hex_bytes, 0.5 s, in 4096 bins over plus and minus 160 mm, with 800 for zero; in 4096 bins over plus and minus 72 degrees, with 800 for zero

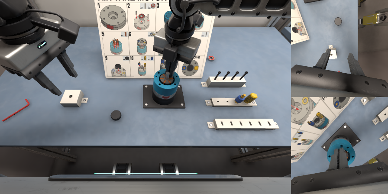R 80 313 301, 0 100 -1, 86 0 -52, 3. L -199 245 203, 0 100 0, -36 0 -93, 50. Base. Head 0 57. Camera 437, 0 84 54, 100 0 0

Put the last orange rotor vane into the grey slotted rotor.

800801805800800800D6A8008008008008008008B6800800800800800
